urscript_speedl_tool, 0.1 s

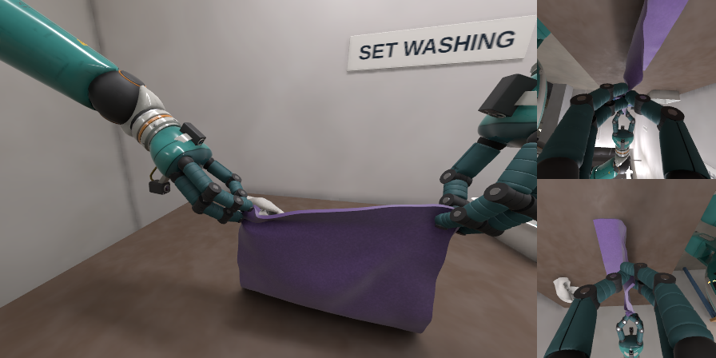R 206 92 178, -37 93 9, -24 0 -97, 0, tips 0 -3 144, 12 0 145, -12 6 147. L -40 106 239, 74 65 -19, 24 1 97, 0, tips 0 7 144, 12 -6 145, -12 -4 145. Base. Head 15 15. Camera 289, 0 26 97, 100 0 0

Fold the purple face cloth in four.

speedl(in_tool([0.025, 0.077, 0.058, 0.00, 0.00, 0.00]), a=5) # right
rq_move(255) # right
set_thumb([0.000, 0.000, 0.000]) # right
set_index([0.000, 0.000, 0.000]) # right
set_middle([0.000, 0.000, 0.000]) # right
speedl(in_tool([0.050, -0.078, 0.039, 0.00, 0.00, 0.00]), a=5) # left
rq_move(255) # left
set_thumb([0.000, 0.000, 0.000]) # left
set_index([0.000, 0.000, 0.000]) # left
set_middle([0.000, 0.000, 0.000]) # left
set_base([0.000, 0.000, 0.00])
set_head([0.00, 0.00])
